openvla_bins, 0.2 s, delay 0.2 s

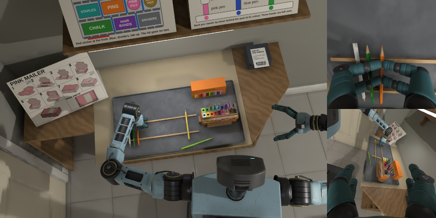R 470 56 1459, -82 2 57, -10 -99 -11, 112, tips 19 -66 131, 19 66 131, -19 66 131, -19 -66 131. L -136 92 1847, 7 39 92, 99 -13 -2, 0, tips 19 8 108, 19 -7 108, -19 -8 108, -19 7 108. Base. Camera 1729, -10 -38 -92

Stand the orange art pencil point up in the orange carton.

128 128 128 128 128 128 255 128 128 128 128 128 128 128 128 128 128 128 128 128 128 126 128 128 128 0 128 127 127 128 129 127 128 129 127 128 127 127 128 128 128
